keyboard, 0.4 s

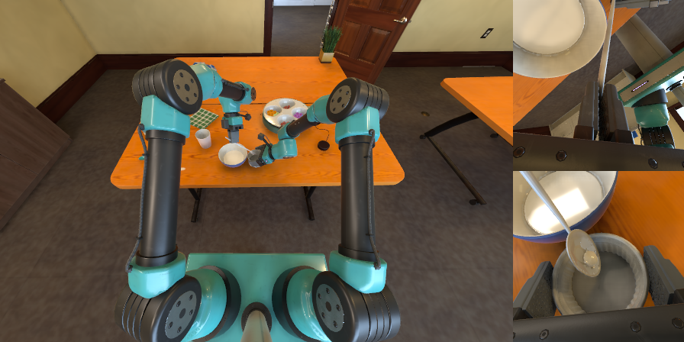R -4 710 582, -78 58 25, 31 0 95, 89. L -104 580 574, 4 83 -56, 61 -47 -64, 6. Camera 750, 0 82 57, 100 0 0

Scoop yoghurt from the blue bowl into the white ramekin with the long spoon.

R> x10 L> d7 r3 w2 k3 q2 j4 x6
